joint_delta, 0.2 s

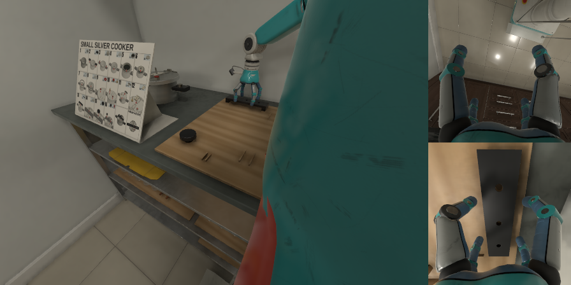R joints 21 87 -51 61 105 -62 111, 316 -724 41, 1 0 -100, -72 -69 0, 98, tips 0 -56 123, 56 0 123, 0 56 124, -55 0 123. L joints 61 81 -70 139 -98 79 -48, 301 298 151, 0 0 -100, -50 -87 0, 126, tips 0 73 123, 73 0 123, 0 -73 123, -73 0 123. Torso joints 506. Base. Head -60 38. Camera 119 -75 292, 39 -68 -62, -87 -50 0

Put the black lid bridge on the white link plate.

R502491499489497501496501t500500500i500500501m500500500r500500500 B500500500 E501500
